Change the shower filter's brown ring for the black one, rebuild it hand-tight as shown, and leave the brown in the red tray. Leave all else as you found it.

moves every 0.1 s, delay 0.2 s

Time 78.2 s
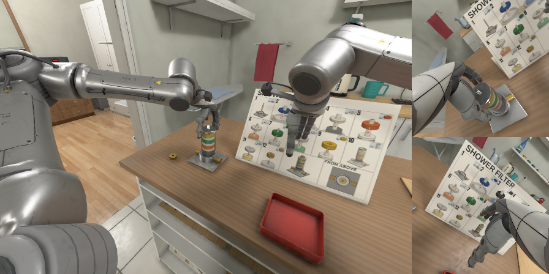C529 R565560351501600500557499582103t509490633i525612635m507613635r489613631e612522270 L504568387502600500442501418079t511496634i526402635m507401635r489457571e404514334 E535528

L502499497i500506500
Lt501495500i500506500m500505500
Lt501496500i500506500m500505500
L500499498t501496500i500506500m500505500
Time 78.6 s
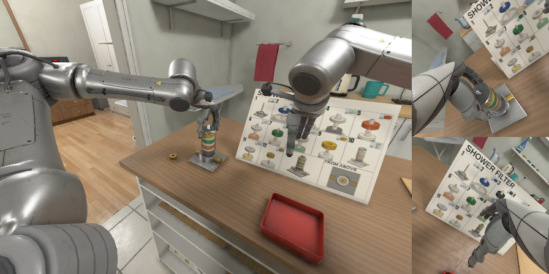C529 R565560351501600500557499582103t509490633i525612635m507613635r489613631e612521270 L504568386502600500442501418069t512492634i526407635m507406636r489457571e404514335 E535528

Lt501496500i500505500m500505500
Lt501495500i500505500m500505500
Li500505500m500505500
Lt501496500i500505500m500505500
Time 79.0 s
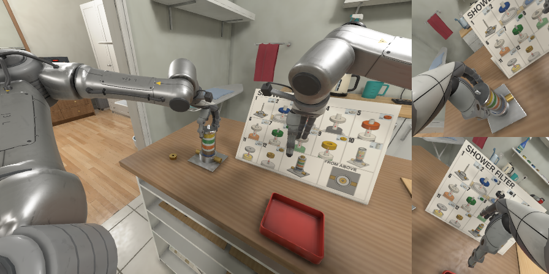C529 R565560351501600500557499582103t509490633i525612635m507613635r489613631e612522270 L504568386502600500442501418058t512487634i526414635m507412636r489457571e404514335 E535528

Lt500501500i500499500m500505500
Li500499500m500506500
Lt500492500i500503500m500503499r500500499
Lt501483498i499508499m500505498r500500497
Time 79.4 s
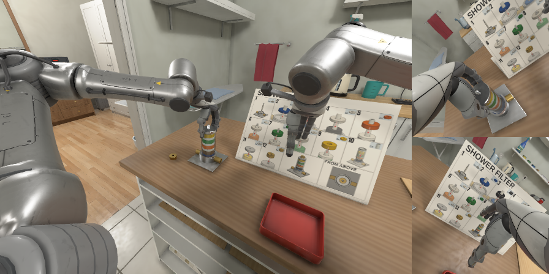C529 R565560351501600500557499582103t509490633i525612635m507613635r489613631e612522270 L504568386502600500442501418053t513486634i526417635m507416636r489457571e404514335 E535528

Lt502476496i499511498m500508497
Lt501479497r500500497
Lt501479496i499512498m500511497r500500497
Lt501479497r500500497
L501496498t501479497r500499497
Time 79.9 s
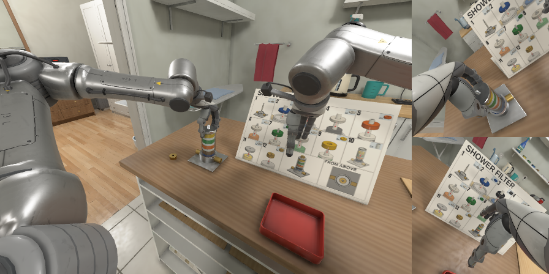C529 R565560351501600500557499582103t509490633i525612635m507613635r489613631e612521270 L504568386502600500442501418050t513484634i526417635m507417635r489457568e404514335 E535528

L501494498t501479497r500499497
L501491498t501479497r500499497
L501489498t501478497i499511499r500499497
L500487498t501478497
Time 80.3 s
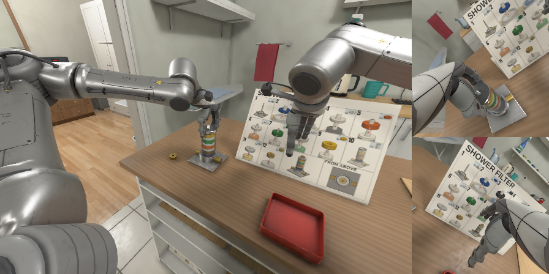C529 R565560351501600500557499582103t509490633i525612635m507613635r489613631e612521270 L504567386502600500442501418050t513484634i526418635m507418635r489456564e404514334 E535528

L500487498t501478496r500499498
L499488498t501478496r500499499
L500491498t501478496r500498499
L500492499t501478496
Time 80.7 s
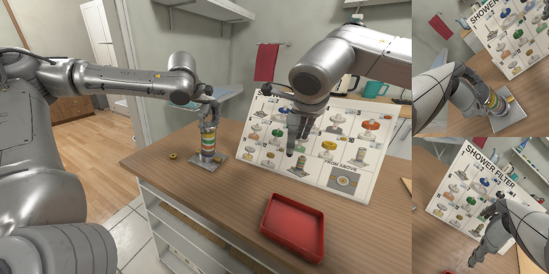C529 R565560351501600500557499582103t509490633i525612635m507613635r489613631e612521270 L504563386502600500442501418050t513484634i526418636m507418635r489455561e404513334 E535528

Lt501479496
Lt501479496
L500498498t501478496m499510498
Lt502478496
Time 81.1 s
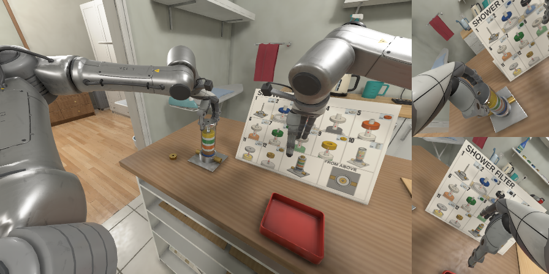C529 R565560351501600500557499582103t509490633i525612635m507613635r489613631e612521270 L504561386502600500442501418050t513484634i526418636m507418635r489453560e405513334 E535528

Lt502478496
Lt502479496
Lt501479496
L500499498t501479496
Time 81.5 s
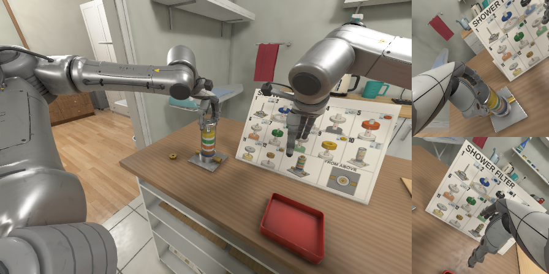C529 R565560351501600500557499582103t509490633i525612635m507613635r489613631e612521270 L504560386502600500442501418050t513484634i526417636m507417636r489453560e404513334 E535528

Lt501479496
Lt501479497
Lt501479497
Lt501479497
L500498498t501479496
L501495498t501478496
L501492498t501478496
L501488498t501479497
L501485498t501479497
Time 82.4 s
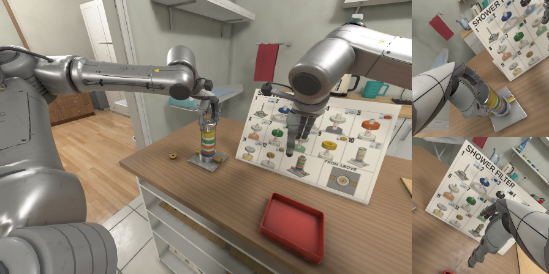C529 R565560351501600500557499582103t509490633i525612635m507613635r489613631e612521270 L504560386502600500442501418050t513484634i526418636m507418636r489453560e404513334 E535528

L500481498t501479497
L500479498t501478496e503492498
L500479498t501478496
L500479498t501478496
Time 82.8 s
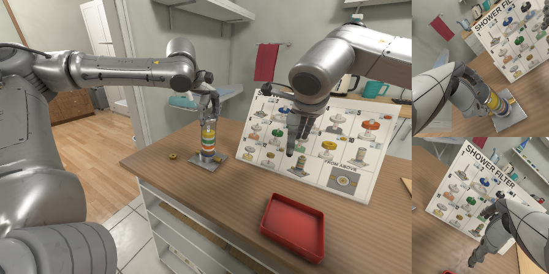C529 R565560351501600500557499582103t509490633i525612635m507613635r489613631e612521270 L504556386502600500442501418050t513484634i526418636m507418636r489453560e405512333 E535528

L500479499t501479497
L500478499t501479497
L500478498t501479497
L500476498t501478496
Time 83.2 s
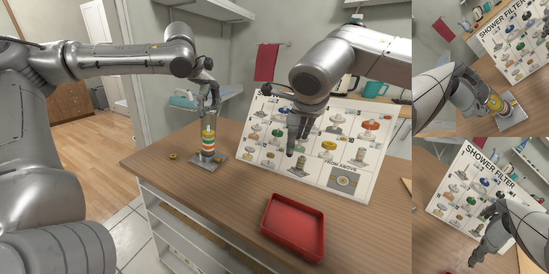C529 R565560351501600500557499582103t509490633i525612635m507613635r489613631e612522270 L504547386502600500442501418050t513484634i526418636m507418636r489453560e406509333 E535528

L500472498t501478496
L500468499t501478497
L495470503t501479497e506490498
L490474508t501479497i498512498
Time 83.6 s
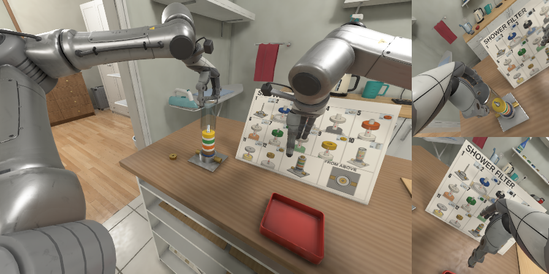C529 R565560351501600500557499582103t509490633i525612635m507613635r489613631e612522270 L504538386502600500442501418050t513484634i526418636m506418636r489453560e407507332 E535528

L482484514t501479496
L477493518t501478496
L474498522t501478496
L475498522t501479496
